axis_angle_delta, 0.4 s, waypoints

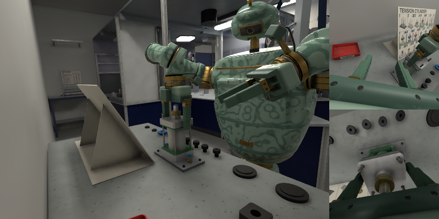R 500 -83 977, 1 1 -100, 13 99 1, 98. L 537 118 1070, 61 -66 -43, -74 -68 0, 56. Base. Camera 893 317 1125, -64 -74 -18, -75 66 -5

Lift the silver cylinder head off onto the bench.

right position: 0.0 0.0 0.0; rotation: 0.47 -0.82 0.34 0.1; gripper: 4.4
left position: 0.0 0.1 0.0
base: 0.0 0.0 0.0
